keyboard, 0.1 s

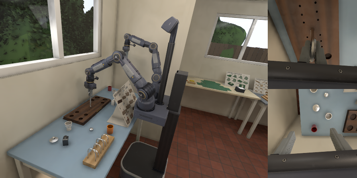R -64 258 1618, 0 100 0, -21 0 -98, 77. L -344 567 1157, 0 100 -1, 83 0 -55, 9. Base. Camera 721, 4 37 93, 99 -11 0

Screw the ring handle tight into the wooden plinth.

L> d1 w1 q11 x9
